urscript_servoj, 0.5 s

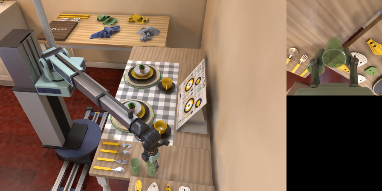R joints 39 91 227 227 0 -91 -83, 759 -578 95, 0 0 -100, 70 -72 0, 54. Torso joints 599. Camera 855 -1214 1181, -13 72 -68, 99 14 -4
servoj([0.6846, 1.5856, 0.227, 0.227, 0.0011, -1.5837, -1.4572])
rq_move(110)
set_torso([0.599])

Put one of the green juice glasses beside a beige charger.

servoj([0.6774, 1.6111, 0.225, 0.226, 0.0012, -1.6090, -1.4499])
rq_move(137)
